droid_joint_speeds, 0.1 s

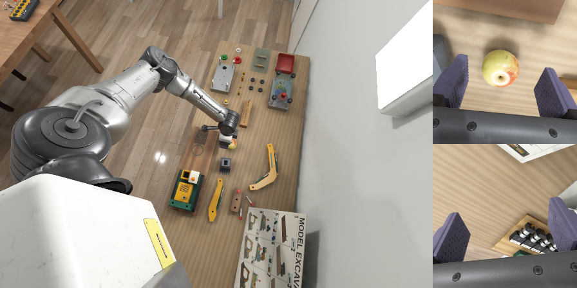R joints -58 2 0 142 0 -86 1, 60 -240 211, -2 -1 -100, 2 -100 1, 94. L joints 46 49 -97 83 59 -49 4, 406 339 79, -1 1 -100, 70 72 0, 79. Torso joints 613. Base. Head 61 69. Camera 187 48 936, 18 31 -93, 87 -49 0

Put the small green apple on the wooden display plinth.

[0.01, 0.01, 0.01, 0.00, 0.01, -0.01, 0.00, 0.00, 0.00, -0.09, 0.01, -0.08, 0.01, -0.01, -0.01, 0.16, 0.000, 0.000, 0.000, 0.00, 0.00, 0.00]
